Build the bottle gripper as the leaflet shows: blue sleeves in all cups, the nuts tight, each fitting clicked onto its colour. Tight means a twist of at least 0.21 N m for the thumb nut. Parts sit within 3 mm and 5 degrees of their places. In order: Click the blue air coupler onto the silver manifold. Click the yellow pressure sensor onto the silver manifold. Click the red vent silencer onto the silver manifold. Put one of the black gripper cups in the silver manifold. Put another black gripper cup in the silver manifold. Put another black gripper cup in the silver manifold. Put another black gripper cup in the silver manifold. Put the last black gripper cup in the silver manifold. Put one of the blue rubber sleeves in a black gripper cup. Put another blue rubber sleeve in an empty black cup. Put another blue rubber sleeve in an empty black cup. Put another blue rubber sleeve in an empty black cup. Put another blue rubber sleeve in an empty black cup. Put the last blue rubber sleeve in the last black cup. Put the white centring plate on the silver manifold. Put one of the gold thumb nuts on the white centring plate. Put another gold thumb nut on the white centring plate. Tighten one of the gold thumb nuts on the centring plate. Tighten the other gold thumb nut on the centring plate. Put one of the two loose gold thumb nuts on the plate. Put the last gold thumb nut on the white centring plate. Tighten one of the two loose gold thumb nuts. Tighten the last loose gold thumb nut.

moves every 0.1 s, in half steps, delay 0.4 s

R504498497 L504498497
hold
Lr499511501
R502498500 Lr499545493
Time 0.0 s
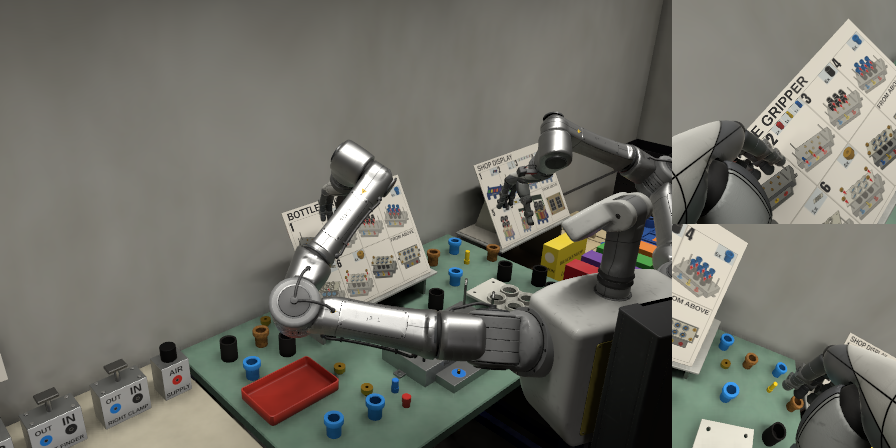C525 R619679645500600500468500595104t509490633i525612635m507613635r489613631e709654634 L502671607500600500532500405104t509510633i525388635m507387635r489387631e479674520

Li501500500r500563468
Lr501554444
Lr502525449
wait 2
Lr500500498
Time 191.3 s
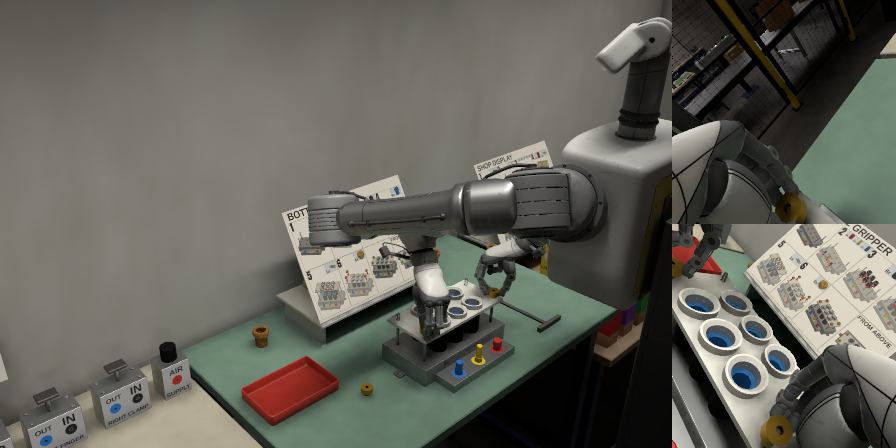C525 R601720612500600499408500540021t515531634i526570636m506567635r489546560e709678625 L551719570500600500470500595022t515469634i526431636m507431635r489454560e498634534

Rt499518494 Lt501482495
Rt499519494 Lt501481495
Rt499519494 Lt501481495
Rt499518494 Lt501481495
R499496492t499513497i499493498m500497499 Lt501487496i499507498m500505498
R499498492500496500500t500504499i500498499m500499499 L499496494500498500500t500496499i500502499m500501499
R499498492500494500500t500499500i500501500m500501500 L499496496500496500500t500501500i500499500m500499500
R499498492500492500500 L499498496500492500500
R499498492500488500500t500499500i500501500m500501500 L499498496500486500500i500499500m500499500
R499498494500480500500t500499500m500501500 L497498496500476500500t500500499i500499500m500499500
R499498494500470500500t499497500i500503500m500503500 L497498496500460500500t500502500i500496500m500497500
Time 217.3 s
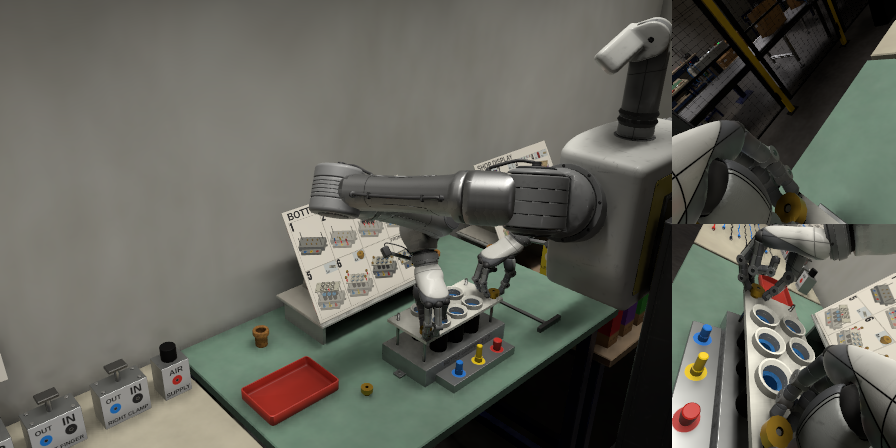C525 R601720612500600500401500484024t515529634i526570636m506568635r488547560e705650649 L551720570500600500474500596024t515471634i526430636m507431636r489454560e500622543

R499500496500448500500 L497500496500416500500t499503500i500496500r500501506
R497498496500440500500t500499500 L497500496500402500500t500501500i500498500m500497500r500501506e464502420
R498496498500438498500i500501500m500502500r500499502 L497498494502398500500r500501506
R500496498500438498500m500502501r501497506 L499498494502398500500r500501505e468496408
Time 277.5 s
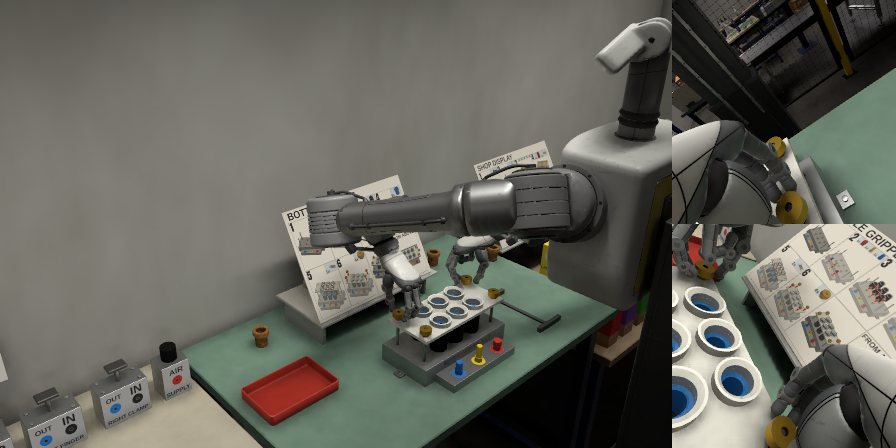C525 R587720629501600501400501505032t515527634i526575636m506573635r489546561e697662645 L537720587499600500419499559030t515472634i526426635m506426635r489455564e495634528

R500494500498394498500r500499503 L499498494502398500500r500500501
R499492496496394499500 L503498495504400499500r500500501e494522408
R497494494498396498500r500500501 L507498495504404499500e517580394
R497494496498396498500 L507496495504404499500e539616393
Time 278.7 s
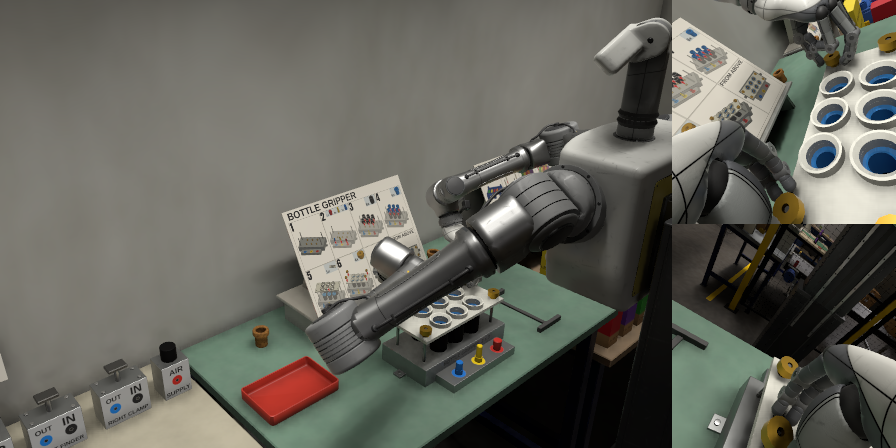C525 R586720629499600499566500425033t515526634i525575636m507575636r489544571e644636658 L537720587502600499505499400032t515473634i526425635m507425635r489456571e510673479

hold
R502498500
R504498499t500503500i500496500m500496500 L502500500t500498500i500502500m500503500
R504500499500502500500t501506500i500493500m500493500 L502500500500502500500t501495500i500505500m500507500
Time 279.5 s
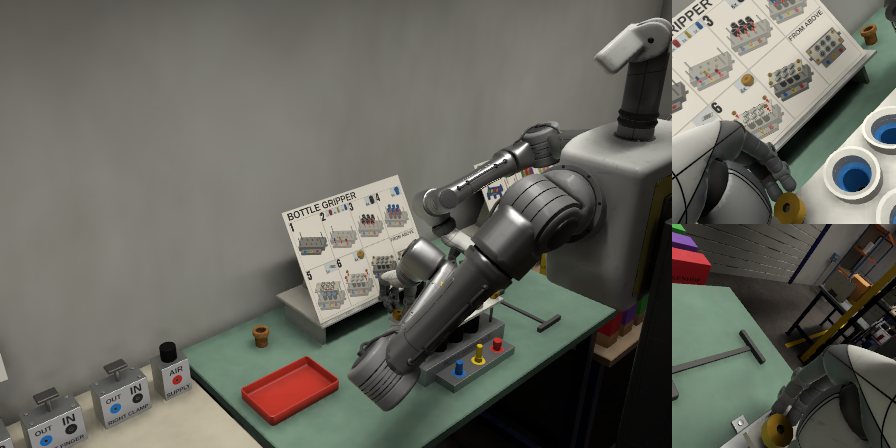C525 R586720629500600500591500459029t515528634i525573636m507573636r489544571e637635656 L537720587500600500545500411030t515472634i526426635m507426635r489456571e520683481

R502500500500518500500t502516495i499492497m500494496r500500497 L502500500500518502500t501486496i498502498m499506497
R502498500500528500500t502519495i498491497m500493497r500500497 L502498500500526500500t501489497m500505498r500500497
R502498500500548500500t502518495i498490497m500492497r500500497 L502498500500546500500t501487496i499504498r500500497
R502498500500578502500t502518495r500500497 L502498500500576500500t501486495m500506497r500500497
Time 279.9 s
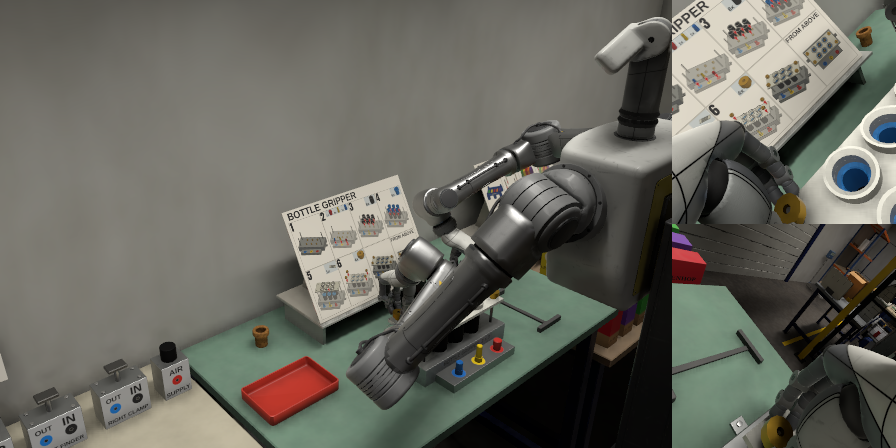C525 R586720629500600500590500455024t515529634i526570636m507568636r489544571e638635656 L537720587500600500541500409024t515470635i526430636m507429636r489456571e518682481

R504498499500598502500t502518495r500500497e571506518 L502498500500598498500t501485496i500505499m500507497r500500497
R504498499498606502500t502518495r500501497 L502498500500604498500t501485496r500499497
R504498499498606502500t502518495m500494498r500501497 L502496500502604498500t500485496r500499497
R504498499498606502500t502518495r500501497e595500512 L502496500502602498500t500485496m500506498r500499497
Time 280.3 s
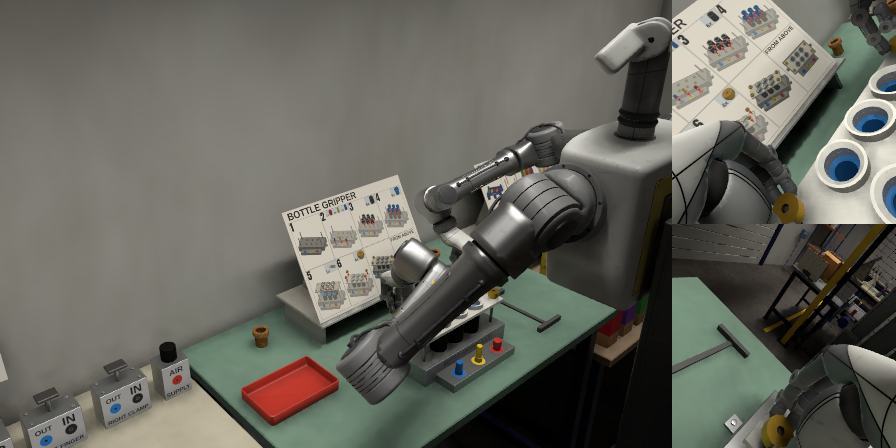C525 R586720629501600501573500432022t515530634i526569635m507567635r489544567e645636658 L537720587499600499514500401023t515469634i525430635m507430635r489456567e509672479

R504498499498604502500t502518495r500501497 L500498500500598498500t500485496r500499497
R506498499498602502500t502518495 L500498500498598498500t500485496e483434604
R506498499500602502500t502519494m499493497r500501498 L502496502498600498500t500485496r500499499
R504498497500602502500t502518495r500501499e592538478 L504496501497600496500t500486496r500499499
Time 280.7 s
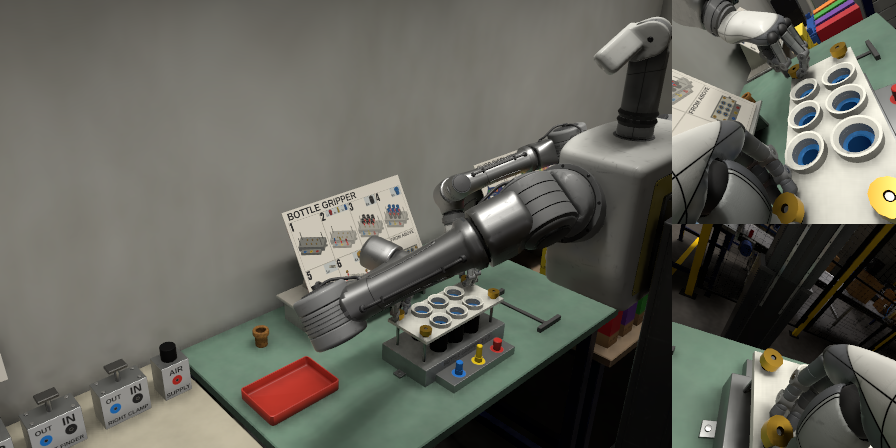C525 R586720629501600501504501400022t515530634i526569635m507567635r489545563e664637661 L537720587498600500442499419023t515470634i525431635m507430635r489455563e491644490

R503498495499602504500t502517495e599580457 L504496499498602498500t500486496
R503498493501604504500t502517495 L506496499498602500500t500486496
R503498493501606504500t502518495 L506498501498604500500t500486496
R503496493503608504500t502518495 L506496499498606500500t500486496
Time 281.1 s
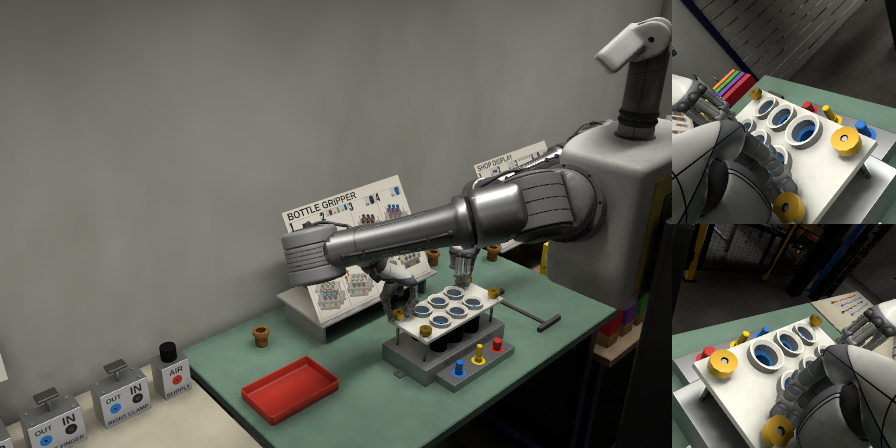C525 R586720629502600501434502425022t515531634i526569636m507568635r489546560e683639660 L536720587499600501402499478023t515469634i526430635m507430635r489454561e490635509

R501496494502608502500t502518495 L506496499498606500500t500485496e538492593
R501498494502610502500t501518495 L506498497498606502500t499485496
R501498494504608501500t501518495 L504498497498604502500t499485496
R499496494504598499500t501518495 L504496497498596502500t499485496e531488556
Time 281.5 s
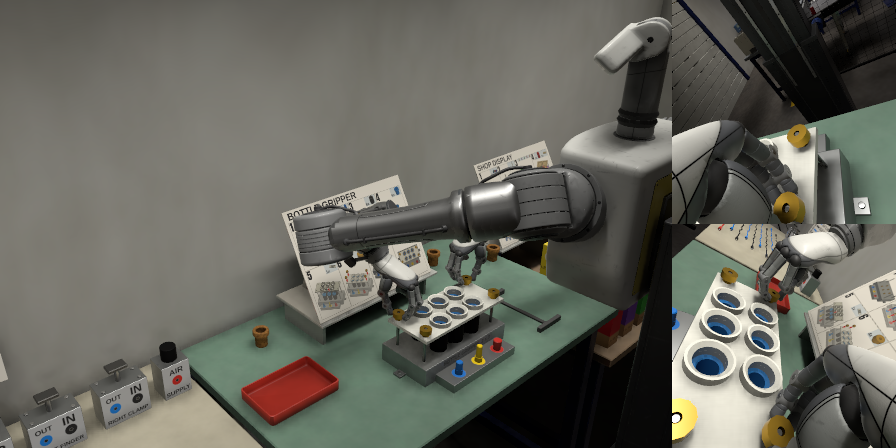C525 R587720629501600499400501492022t515531634i525569636m506568635r489546560e698663644 L536720587500600501414500551023t515469634i526430635m507430635r489454560e496636528

R499496494504582499500t501518495 L504496497498580502500t499485496
R499496494504548499500t501518495 L504498497498546502500t499486496
R499496496502518498500t501518495 L506498497500516500500t499486496
R499496496t501518495 L504498497500504500500t499486496i499506498
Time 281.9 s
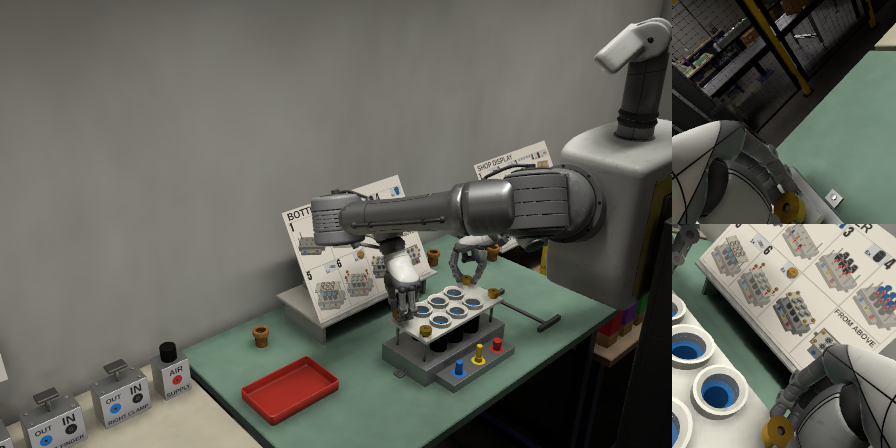C525 R587720629500600499425501566022t515531634i526569636m506568635r489546560e691687623 L536720587501600501474500597023t515469634i526430635m507430635r489454560e502634542

R499496496502500500500t501518495i499490497 Lt499484496i499508498m500508498
Rt501518495 Lt499484496
Rt501518495 Lt499484495
Rt501512497i499493498m500495498 Lt499489497i499505499m500506498
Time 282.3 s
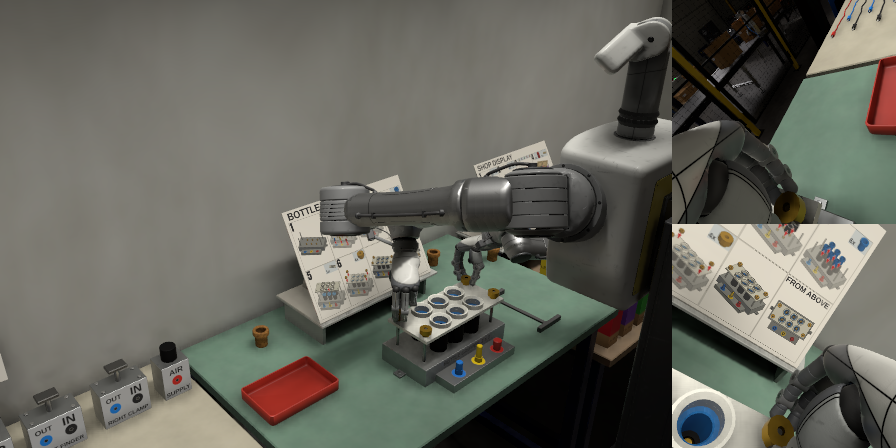C525 R587720629500600499448501585022t515531634i525569636m506568635r489546560e686692617 L536720587500600500502500600023t515469634i526430635m507430635r489454560e504633545

R499496496500498500500t500504499i499498499m500498499 L504498497500498500500t500497499i500502499m500502499
R499496496500494500500t500499500i500501500m500501500 L504498499500496500500t500501500i500499500m500499500
R499498496500490500500 L502498500500492500500
R501498496500486500500t500499500i500501500m500501500 L502498498500486500500t500501500i500499500m500499500
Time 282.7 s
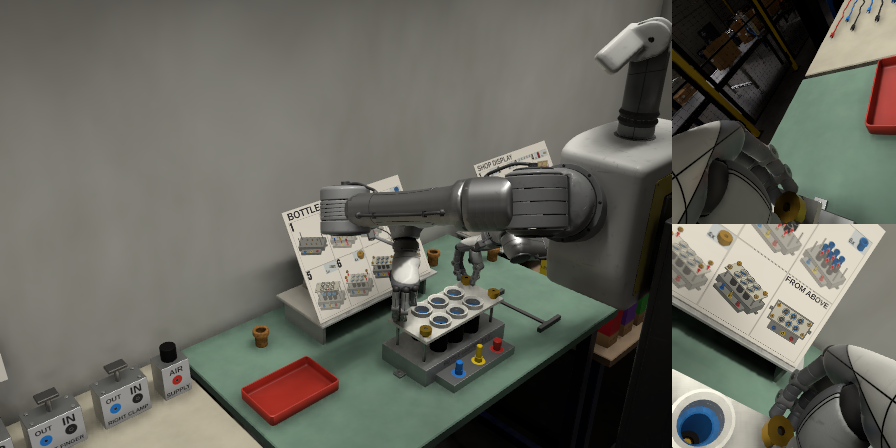C525 R587720629500600500448500585022t515531634i526569636m506568635r489546560e686692617 L537720587500600500503500600022t515469634i526430635m507430636r489454560e504633545

R501498496500476500500t500499500 L502498498500476500500t500501500
R499498496500460500500t499497500i500503500m500503500 L500498498502460500500t500503500i500498500m500498500
R500498498500430500500i500504500m500504500 L500498498502432500500
R500498498500404502500i500503500m500504499e556406593 L499500496500408500500t500501500e475508455
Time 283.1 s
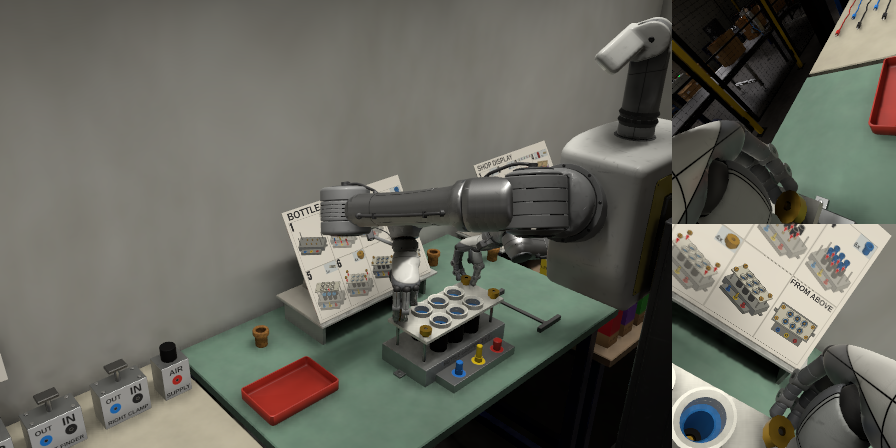C525 R587720629500600500442500581025t515529634i526571636m506570636r489546560e687691618 L537720587500600500496500600026t515470634i526428635m507428636r489454560e504633545

R502498500498394502500r500499502 L499500496500396500500t500501500m500498500r500501503
R504498499496392501500r500499505 L498498498500394498500r500502506
R502496500496392501500r500499506 L497498496502394498500r500502508e465506416
R500494502496392501500m501500501r500499506 L497498494502394498500r500502507
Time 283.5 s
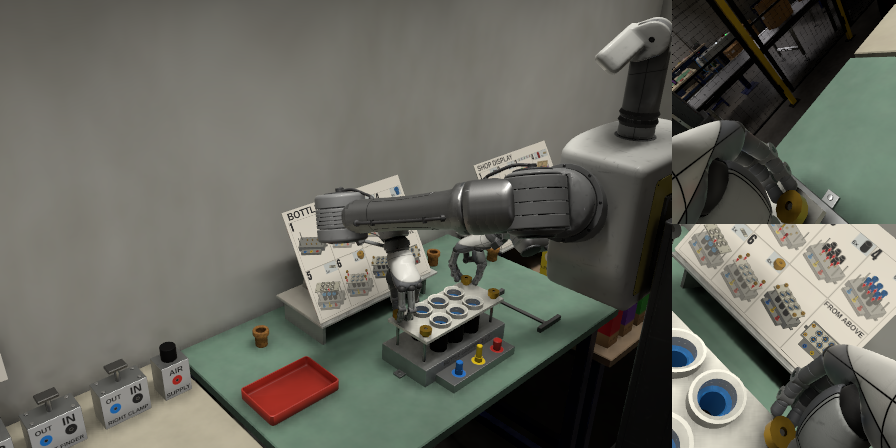C525 R586720628501600501410500544032t515527634i526575636m506574635r489546560e696679631 L537720587499600500451500587030t515473634i526426635m507427636r489454560e500635538

R500494502496396501500r500499505 L499498494502398498500r500501505
R501496504498402500500r500499505e412396558 L499498494502402498500
R500496502498400500500 L499498496502400500500r500500502
R500494498498394498500 L501500496502396502500
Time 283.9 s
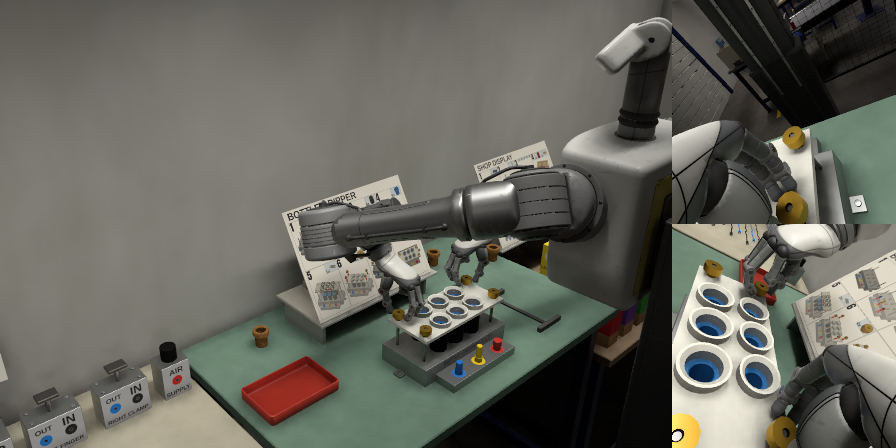C525 R587720628501600501406501466033t515526634i526575636m506575635r489545566e693651653 L537720587499600499404499526031t515473634i526426635m507425636r489456568e493636521

R499492496498394498500 L503500495504396499500e504538402
R499494496498394498500 L505496495506398497500e525582395
R499498496499394496500 L507496495504398499500
R499498496499392496500 L505498495502396502500
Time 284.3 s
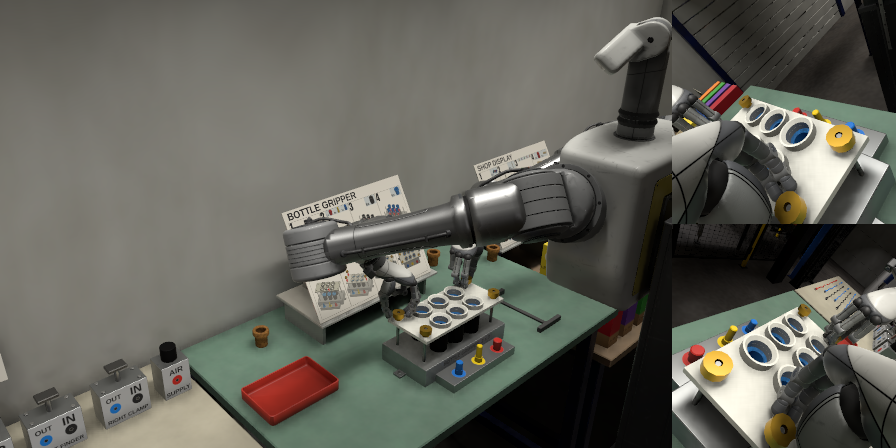C525 R587720629499600502455501411033t515526634i526575636m507575636r489544571e675635661 L536720587498600498412498453031t515473634i526426635m507425636r489457571e489636502

R501498496499390496500 L504498499504394501500
R502498498502392498500e402494478 L502500500505392503500
R502498500504398497500 L504500499503398504500
R500498500504408497500 L506498499501410504500
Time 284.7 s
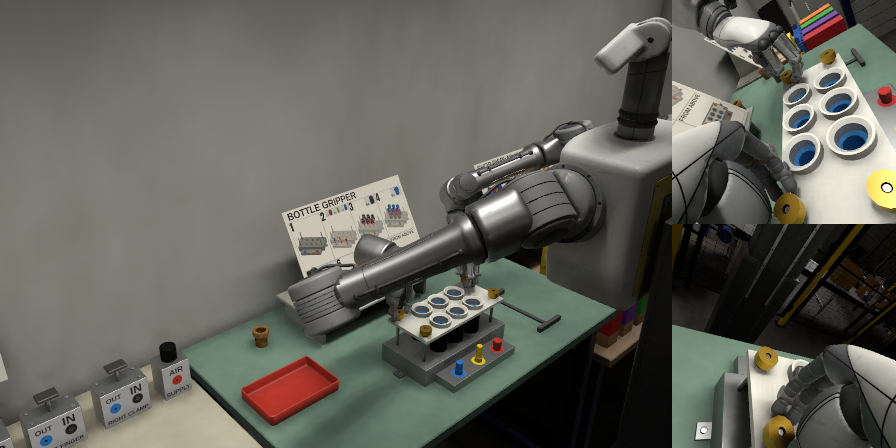C525 R586720629498600500532500405033t515526634i526575636m507575636r489544571e655636660 L537720587501600498468498405031t515473634i526426635m507425636r489457571e497656483

R502500500502440498500 L504498499501442504500
R502500500502476498500 L504498499501476504500
hold
hold
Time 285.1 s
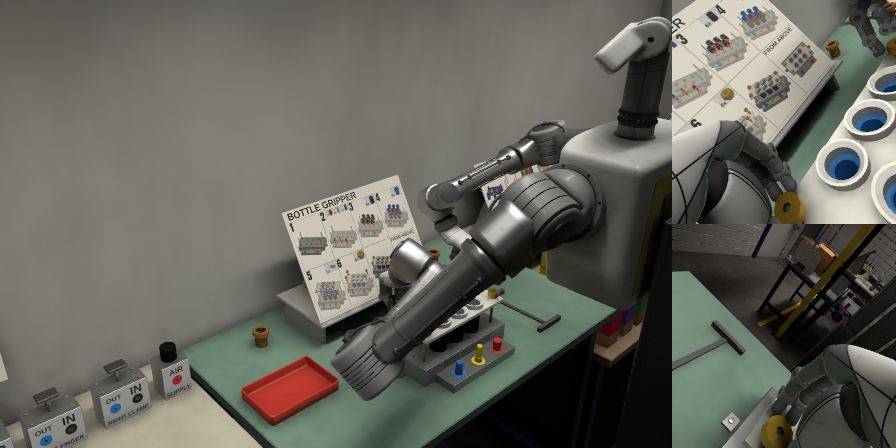C525 R586720629499600499588501452033t515526634i526575636m507575636r489544571e639635656 L537720587502600500540499408031t515473634i526426635m507425636r489457571e517681480

Rt500501500i500498500m500498500 L502498500i499501500m500502499
R504498497500502500500t501505500i500494500m500494500 L502498502500504500500t500497500i499505500m500506499
R504498497500504500500t501508500i500491500m500491500 Lt501493501i500508500m500509500
R504498499500506500500t502510500i499494500m500494500 L502498500500504502500t502490500i500505500m500505500
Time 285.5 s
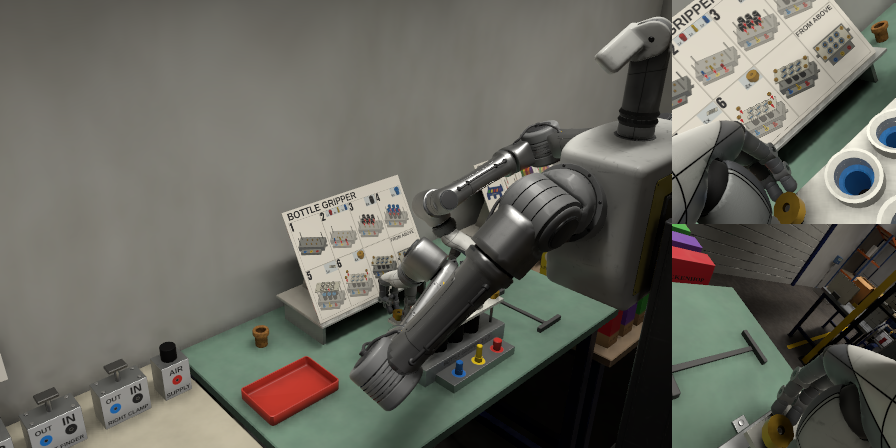C525 R586720629500600500592500461033t515526634i526575636m507575636r489544571e637635655 L537720587500600500550500413031t515473634i526426635m507425636r489457571e521684482

R502498500500510500500t500499500i499499500m500494500 L502498498500508502500t499500500i500501500m500501500
R502500500500514500500t501507498i499495498m500497498r500500499 L502500498500514500500t500494498i499503499m499503498r500500499
R502500500500522500500t501513496i499491498m500494497r500500497 L502500500500524500500t501488496i499507498m499507497r500500497
R502498500500536500500t502520494i499489497m499492496 L502498500500538500500t501483495i499509497m499509496
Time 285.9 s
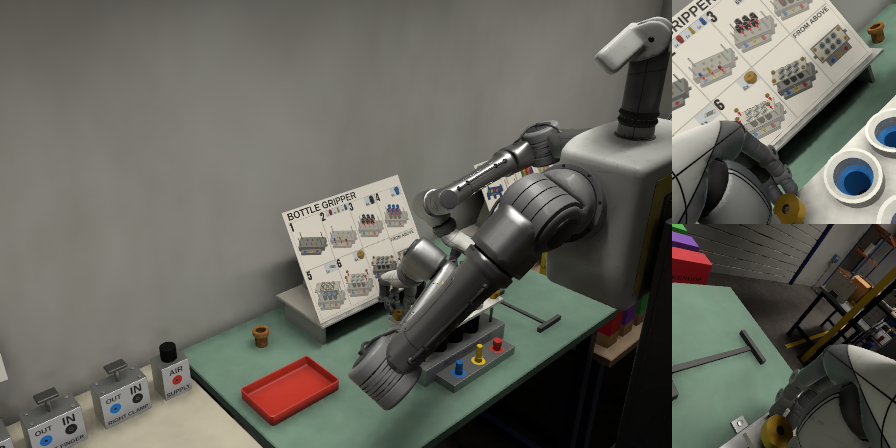C525 R586720629500600500591500459024t515530635i526570636m507568636r489544571e637635656 L537720587500600500548500412024t515471635i526431636m507430636r489457571e520683482

R502498500500566500500t502518494r500500497e538502513 L502498500500566500500t501484495m500508497r500500497
R502498500500594500500t502519495m499491497r500500497 L502498500500592500500t501483495i499509497m500509497r500500497
R504498499500606500500t502519495i498489497r500500497 L504498499500606498500t501483495r500500497
R504498499500608502500t502519495r500500497e591504517 L504498499500608498500t501483495i498508498r500500497
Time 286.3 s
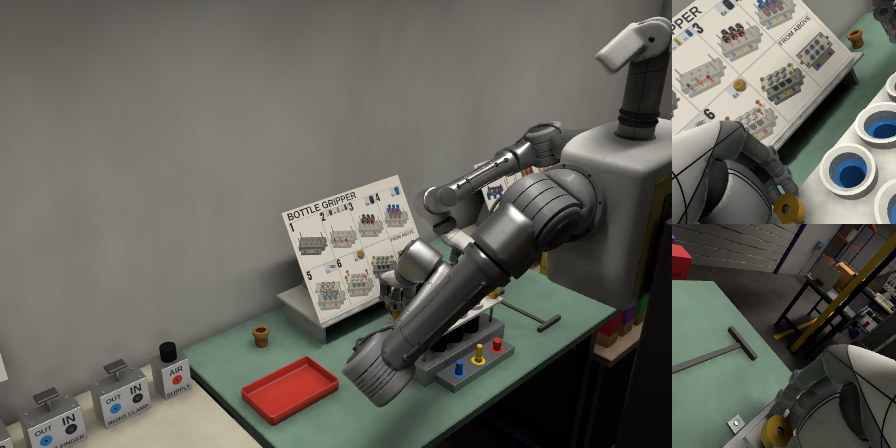C525 R586720629500600500583500444022t515530634i526569636m507568636r489544569e640636656 L537720587499600500531500405022t515470634i526431635m506431635r489457569e515679480

R506498499500606502500t502519495r500501497 L502496500500602498500t501483495i498507498m500507497r500499497
R506498499498602502500t502519495i498490497m500493497r500501497 L500498498499598496500t501482495r500499497e447376593
R506498499498600502500t502519495r500501497 L500498498500596498500t501482495m500507498r500499497
R506498499500600502500t502520494i498491497r500501497 L500498500500598498500t501483495
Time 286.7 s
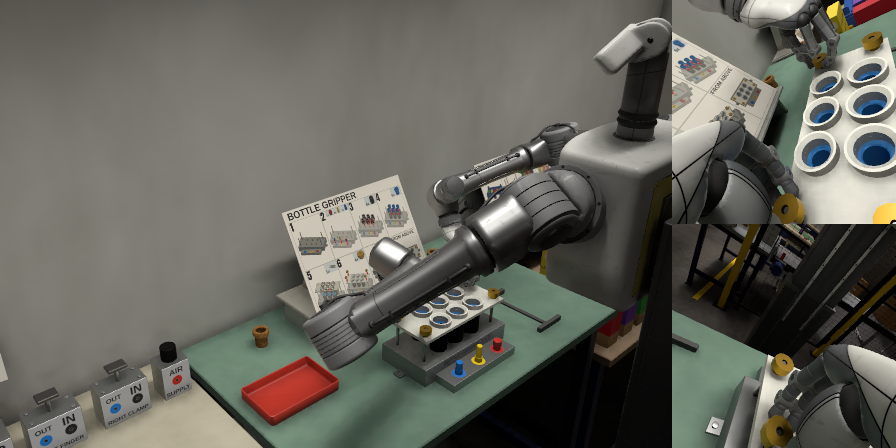C525 R586720629501600501523501403021t515530634i527568636m506566636r489544565e656636660 L537720587498600500459499409021t515470634i526433635m506432635r489457565e496654484

R506500499500600502500t502520494 L502496500498600498500t501483496r500499498
R505500495499600504500t502520495r500501499e599556469 L504496501498602498500t501484496i499509498
R505498493501602504500t501519495e601602445 L504498501498604500500t501483496r500498499
R505498493500606502500t501519495e585632421 L504498501498608500500t501483495m500508497
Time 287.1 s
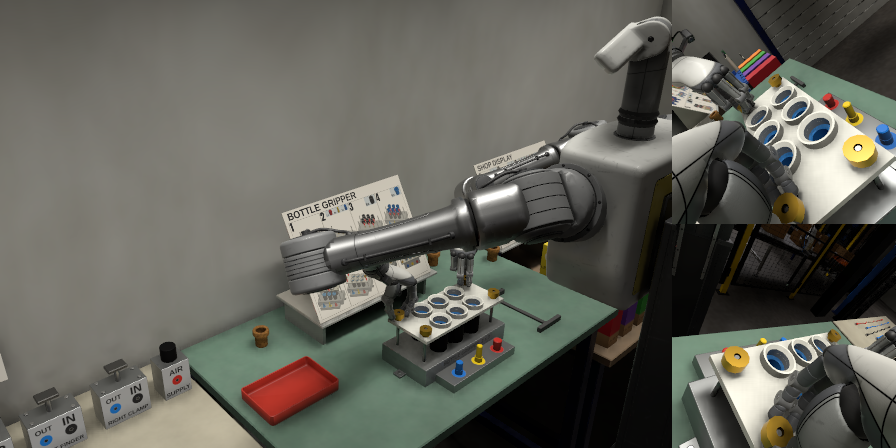C525 R586720629502600501450502413021t515530634i527568636m506567636r489545561e675636661 L536720587499600501409499459021t515469634i526431635m506431635r489455562e489635502

R503498491501610504500t501519494e560648398 L504498499498608500500t500483495
R503498493503612504500t501519494e530648386 L504498499498608502500t500483495
R503498493502610502500t501519494 L504498499498608502500t500483495
R501498492502610502500t501519494 L504498499498610502500t500483495
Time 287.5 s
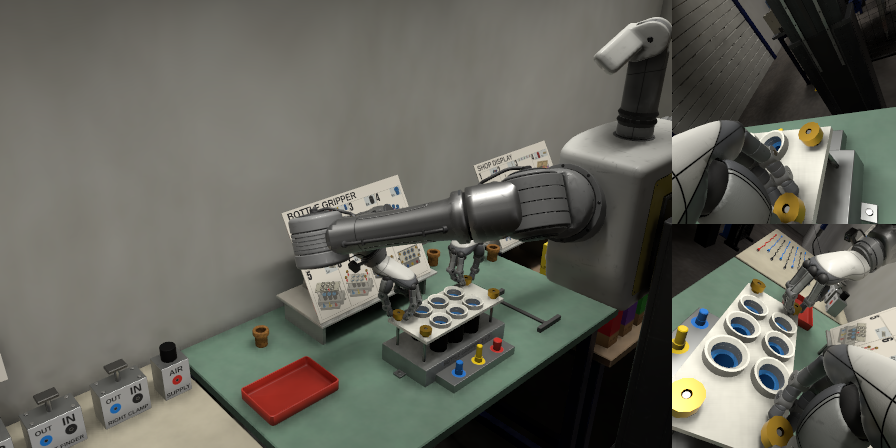C525 R586720629502600499404502471021t515530635i527568636m506567636r489546560e694653651 L536720587500600501406500534021t515469634i526432635m507432635r489454560e493635522

R499498492504606499500t501519495i497489497 L504498499498606502500t500483495
R499498494504596499500t501519495 L504498499498594502500t500483495e531488556
R499496494502570500500t501519495 L506498499500570502500t500483495
R499496494502534498500t501519494 L506498499500534502500t500483495
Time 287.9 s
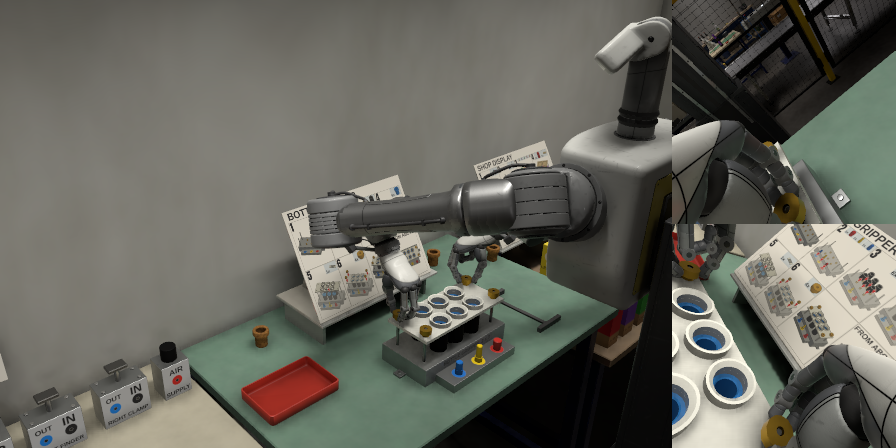C525 R587720629500600498414501550021t515531634i527569636m506567636r489546560e696682627 L536720587501600501459500591021t515469634i526432636m507431635r489453560e500634538

R499498494t501519494 Lt500483495
Rt501519494 Lt500483495i498509497
Rt501519494 Lt500484495
Rt500510498i499494499m500496499 Lt500492498i499505499m500504499
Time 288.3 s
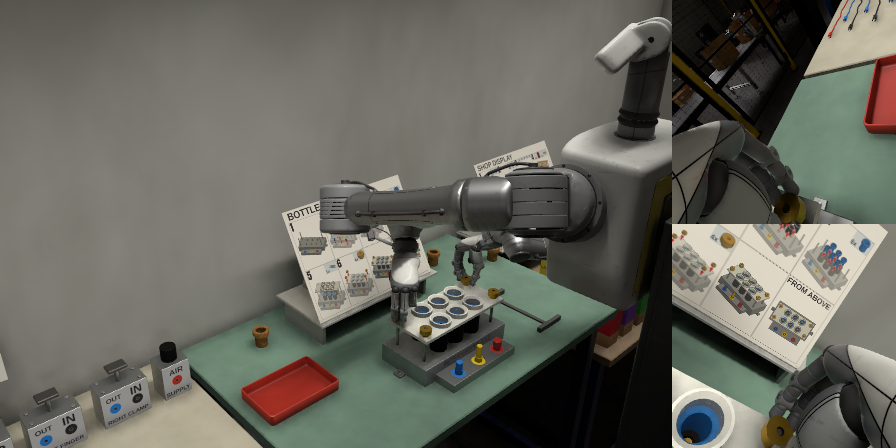C525 R587720629499600499449501586021t515531635i526569636m506567636r489546560e685694613 L536720587501600500507500600021t515469634i526432636m507431635r489453560e504632545

R501498494500496500500t500499500i500499500m500499500 L504498499500498500500t500500501i500500501m500501500
R501498494500492500500i500501500m500501500 L504498501500494500500t500501500i500499500m500499500
R499498494500490500500t500499500e505490518 L504498499500490500500
R499498494500482500500t500499500i500500499m500501500 L504500499502484500500t500501499i500500499m500499499
R499498496500470500500t500499500i500500499 L502500500500472500500i500499500
